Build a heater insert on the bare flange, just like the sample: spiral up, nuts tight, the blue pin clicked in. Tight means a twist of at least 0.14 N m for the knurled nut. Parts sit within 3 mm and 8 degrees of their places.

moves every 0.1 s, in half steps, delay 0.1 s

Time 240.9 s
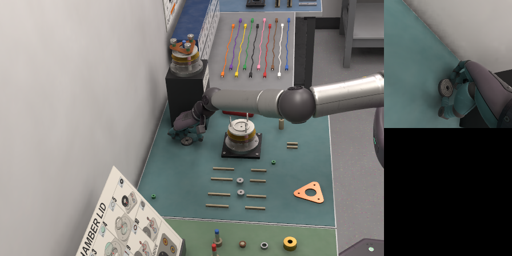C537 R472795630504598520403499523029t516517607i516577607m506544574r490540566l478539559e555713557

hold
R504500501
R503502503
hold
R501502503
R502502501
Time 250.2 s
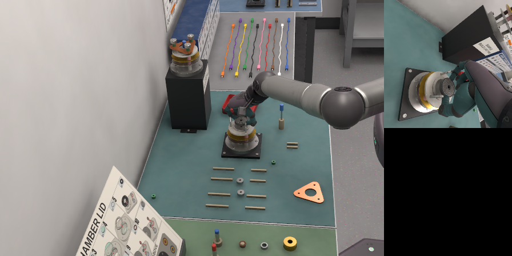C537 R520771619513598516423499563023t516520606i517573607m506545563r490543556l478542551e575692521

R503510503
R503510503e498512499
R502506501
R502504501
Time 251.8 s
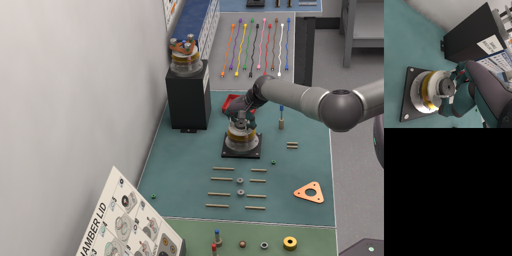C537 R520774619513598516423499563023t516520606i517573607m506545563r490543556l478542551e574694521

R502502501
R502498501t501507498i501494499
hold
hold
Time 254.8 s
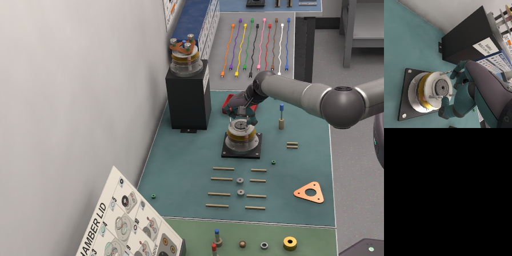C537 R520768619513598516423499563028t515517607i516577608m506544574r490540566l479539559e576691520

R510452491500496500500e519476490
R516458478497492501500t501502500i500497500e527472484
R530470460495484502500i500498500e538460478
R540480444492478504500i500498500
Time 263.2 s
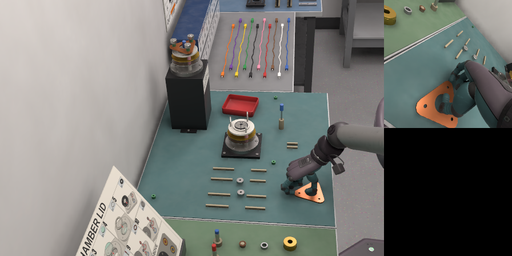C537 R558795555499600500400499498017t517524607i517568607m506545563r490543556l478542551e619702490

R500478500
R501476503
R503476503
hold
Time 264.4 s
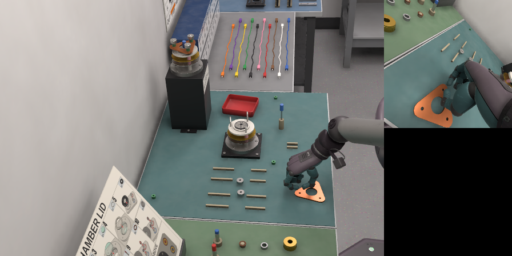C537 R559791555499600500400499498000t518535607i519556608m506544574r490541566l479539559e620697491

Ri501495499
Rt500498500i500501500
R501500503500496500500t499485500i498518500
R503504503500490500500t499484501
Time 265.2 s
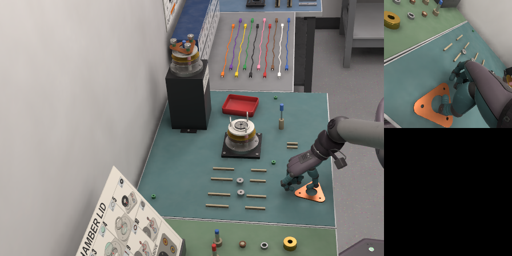C537 R559793556499600500400499493023t517521607i517573607m506544574r490541566l479539559e618701491

R501514503
R502512501
R502508501
hold
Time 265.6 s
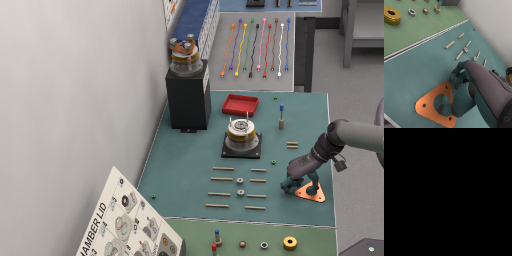C537 R559795556499600500400499493023t517521607i517573607m506544574r490541566l479539559e618703490

hold
R501500503
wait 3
R502502501
hold
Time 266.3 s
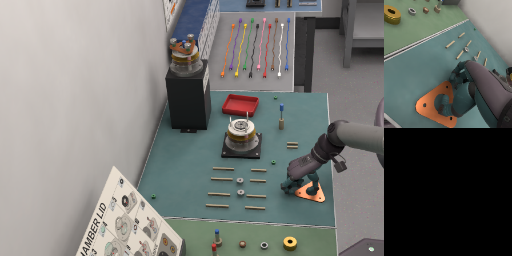C537 R559796556499600500400499493023t517521607i517573607m506544574r490541566l479539559e618704490

R500504500
R499502502
R501504503
hold
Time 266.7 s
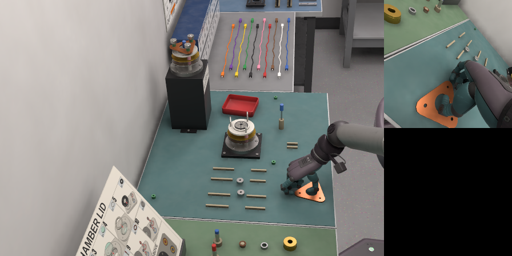C537 R559796556499600500400499493023t517521607i517573607m506544574r490541566l479539559e618704490

R502504501
hold
R502504501
R502504501
R501500503
hold
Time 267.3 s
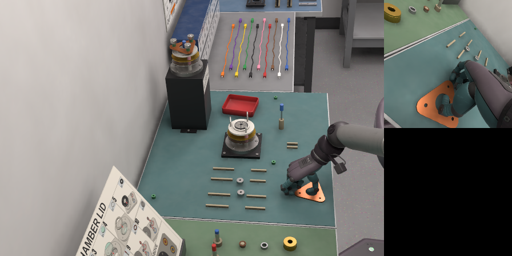C537 R559797556500600500400500493023t517521606i517573607m506544574r490541566l479539559e618705490

Ri499500501
Rt499499500
hold
R502500501
Rt500503500i500498501
Rt501505500i501495500
Rt501505500
Ri501495500
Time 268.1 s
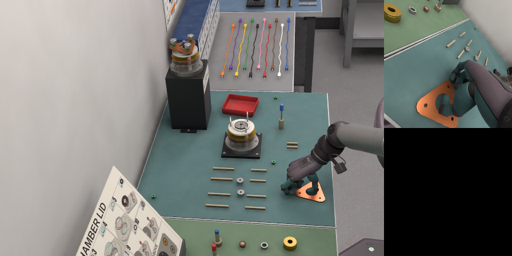C537 R559797556499600500400499493019t517523607i517570608m506544574r490541566l479539559e618705490

Rt500499500i500499500
Rt500501499i500496499m500500499r500500499l500500499
Rt500502499m500500498r500500498l500500498
Rt500504499i500495499m500500497r500500497
Ri501496499
Rl501501499
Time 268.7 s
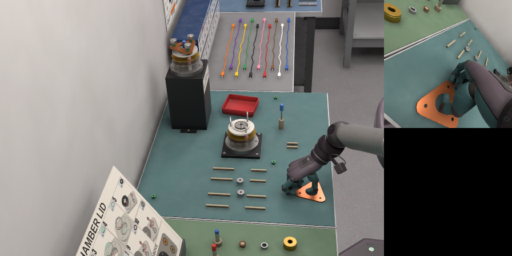C537 R559797556499600500400499493017t517524606i517568608m506544571r490541563l478539557e618705490

R501502503m500500499
hold
hold
Rt500504498i500495498m500500499r500500499l500500499
hold
Rt500506498i501493498m500500499r500500498l500500499
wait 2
R500500500t500507498i501491497m500500498r500501499l500500499
Rt500508498
R500498500
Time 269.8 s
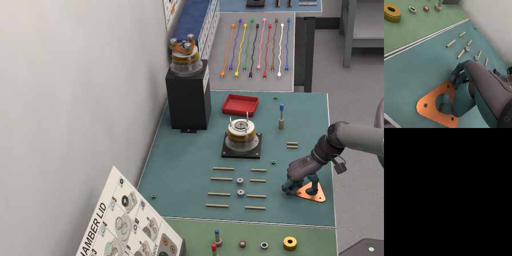C537 R559797556499600500400499493017t517524607i517568608m506544568r490541561l479540555e618705490

Rt501510497i502490496m500500499r500500498l500501499
Rt501511496i502489496m500500499
hold
Rt501513495i502487495m500500498r500501499l500500499
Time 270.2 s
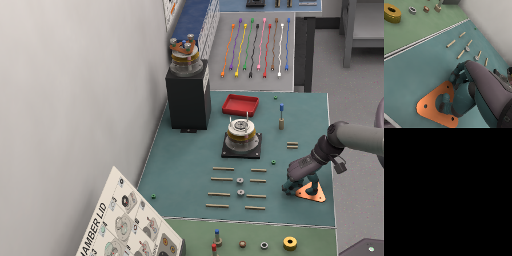C537 R559797555500600500400500493017t517524607i517568608m506544567r490541559l478541554e618704490

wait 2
R501498503t501515494i502486494m500501499r500500499l500501499
hold
Rt502516493i503485493m500501499r500501498l500501499
hold
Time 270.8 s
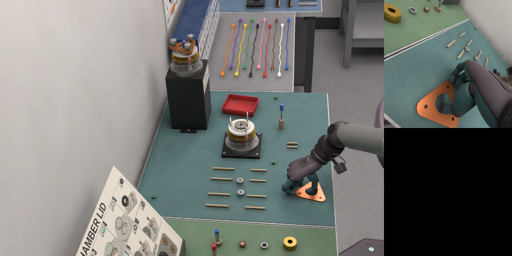C537 R559796555499600500400499493017t516524607i517568608m506545565r490542558l478542552e618704490

R501496503
hold
R502494501
R502494501t502517493i503484493m500500499r500500499l501500499
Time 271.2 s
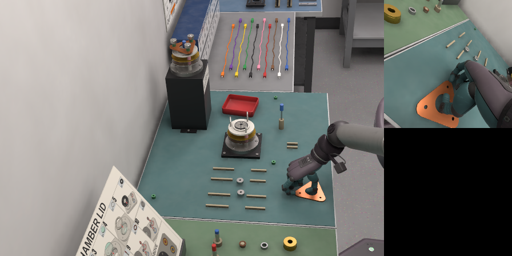C537 R559796556499600500400499493017t517524607i518568608m506545564r490543557l478542552e618704490

R502494501t502515494i502486494
R501494503t501512495i501488495m500500498
R501494503t501508496i500492497
hold
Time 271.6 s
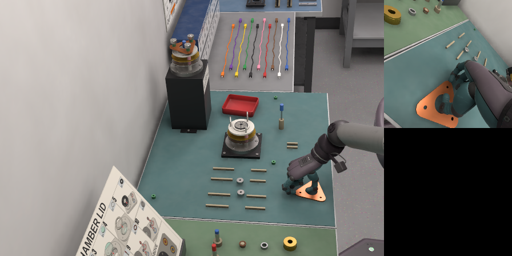C537 R559795555499600500400499493017t516524607i517568608m506545562r490543556l478542551e618703490

hold
R502496501
Rt501510496i501491497m500500501
Rt502511495i502489496
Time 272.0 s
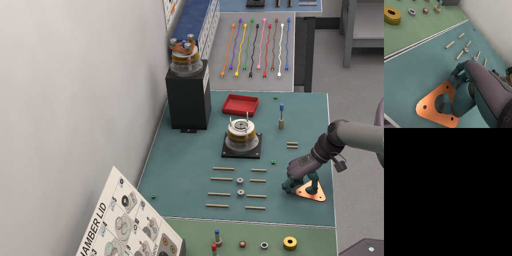C537 R559795555499600500400499493017t517524607i517568608m506545562r490543556l478542551e618703490

Rt502513494i502488495
Rt502515494i503487494
Rt502516493i503485493
Rt502517492
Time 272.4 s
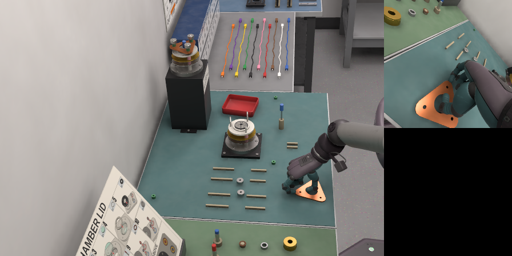C537 R559795555499600500400499493017t517524607i518568608m506545563r490543556l478542551e618703490

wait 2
R501498503
R501496503
R501494503
hold
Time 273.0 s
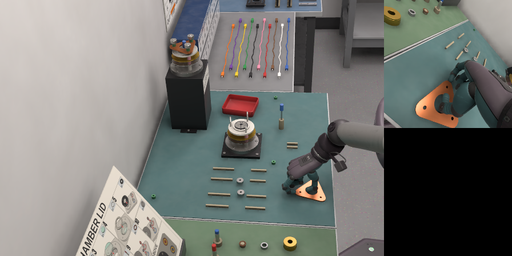C537 R559795556499600500400499493017t517524607i518568608m506545563r490543556l478542551e618703490

R502494501
R502492501
hold
R501492503
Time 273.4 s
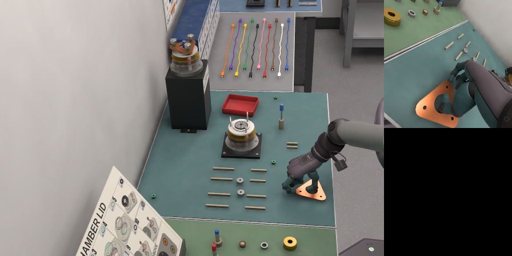C537 R559794555499600500400499493017t517524607i518568608m506545563r490543556l478542551e618702490

hold
hold
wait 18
R499496502
R499492502
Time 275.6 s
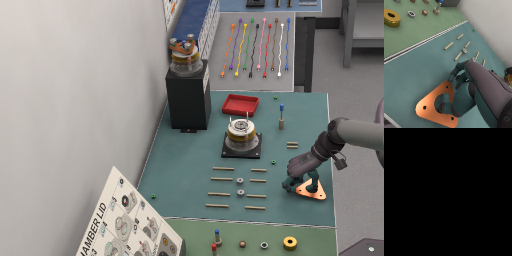C537 R559793556499600500400499493017t517524607i518568608m506545563r490543556l478542551e618701491

R499488504
R501484504
R499480508
R497476509500502500500
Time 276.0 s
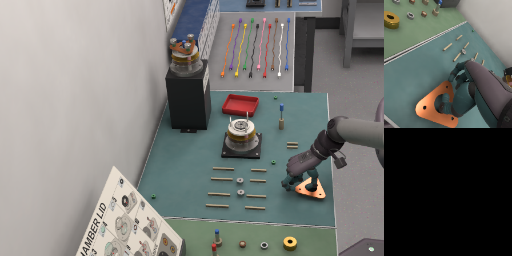C537 R559791556499600500400499493017t517524607i518568608m506545563r490543556l478542551e618699491

R493470514
R489466517498504499500
R487462523
R483460528498504499500t503517492i501485493
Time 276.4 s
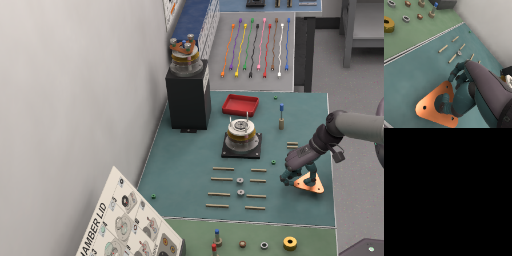C537 R557786558499600500400499495017t517524607i518568608m506545563r490543556l478542551e615694493

R480460531500504500500
R477458534500506500500
R474458535499506497500
R474458537499506497500
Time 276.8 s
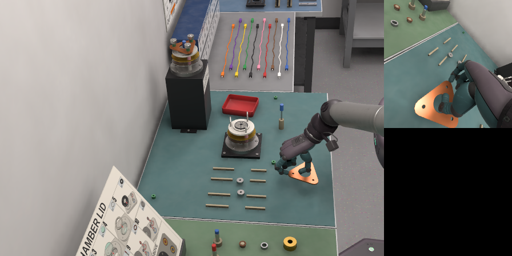C537 R553779563499600499400499498017t518524607i517568608m506545563r490543556l478542551e610687497

R474460537498506499500
R475460540500506500500
R473462539500506500500
R472464541500506500500
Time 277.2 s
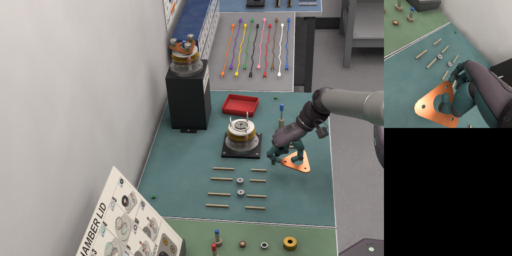C537 R548772570500600499400500501017t518524607i517568608m506545563r490543556l478542551e604682502

R472468543498506499500
R471470545498508499500
R471472545498508499500
R471474545499508497500
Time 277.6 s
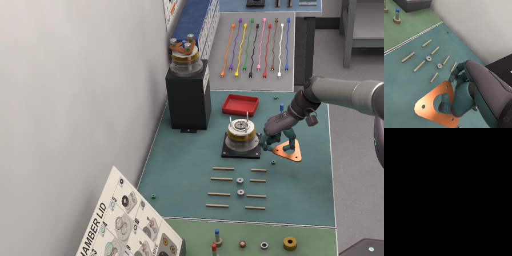C537 R543767577500600498400501506017t518524607i517568608m506545563r490543556l478542551e598678507

R471474545499506497500e465496526
R471476545500506500500e465498526
R470478547500506500500e464500527
R470482547500508500500
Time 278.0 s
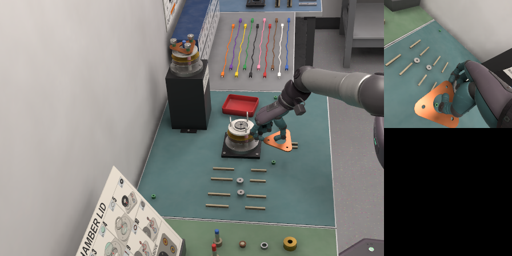C537 R537763585501600497400501510017t518524607i517568608m506545563r490543556l478542551e591677512

R470486547
R471490545498506499500
R469494544498506499500
R469496544
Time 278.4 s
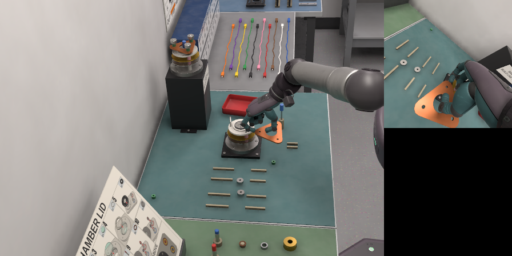C537 R531761593502600497401502514017t518524607i517568608m506545563r490543556l478542551e585677518

R471498545500504500500
R471500545500504500500e462516533
R471500545500504500500e462518533
R470500547500504500500e464516536
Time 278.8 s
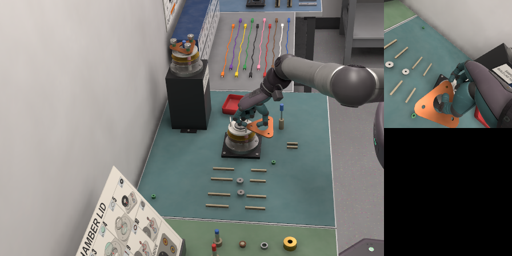C537 R525761601502600496401502516017t518524607i517568608m506545563r490543556l478542551e578680524

R470500547500506500500e467512539
R470500547e469512540
R471498545498504499500e469514538
R473498545498504499500
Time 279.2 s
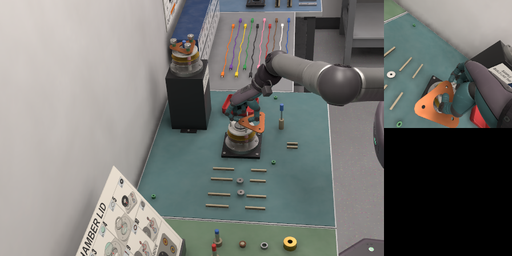C537 R519762608502600496402503519017t518524607i517568608m506545563r490543556l478542551e572682531

R473500544500504500500
R475502540500504500500
R477502534500504500500
R483502530t501517492
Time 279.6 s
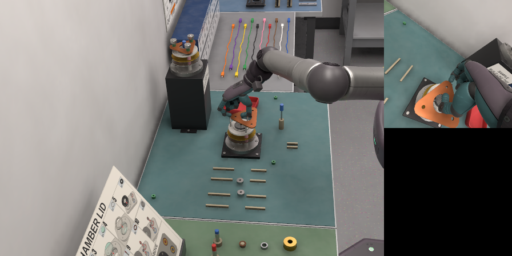C537 R514762616502600495402503521017t518524607i517568608m506545563r490543556l478542551e568684537

R487500523500502500500
R491500518
R494500511
hold
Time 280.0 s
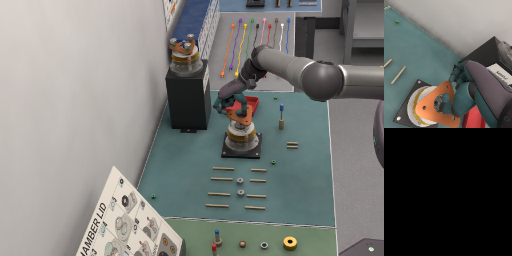C537 R511763619502600495403503522017t517524607i517568608m506545563r490543556l478542551e566685540

hold
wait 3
R504500501
hold
R503502503
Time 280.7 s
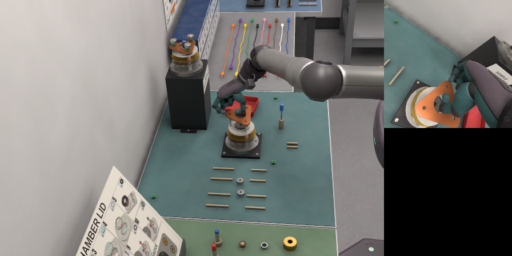C537 R511763620502600495403503522017t517524607i517568608m506545563r490543556l478542551e566685540

hold
R501502503
hold
R502502501
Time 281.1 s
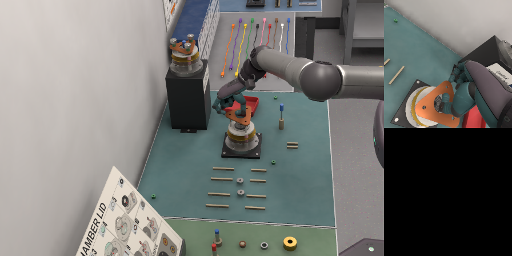C537 R511764620502600495403503522017t517525607i517568608m506545563r490543556l478542551e566685541

hold
R504500501
hold
hold
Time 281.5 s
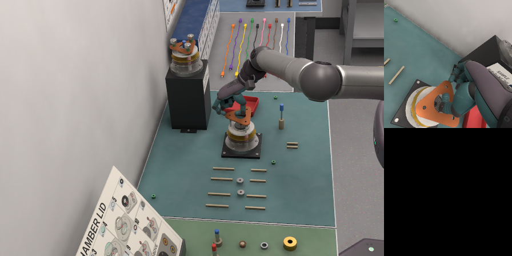C537 R511764620502600495403503522017t517525607i517568608m506545563r490543556l478542551e565685541

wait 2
R504498501500502500500
R504498501498504499500
hold
R504498501497502501500
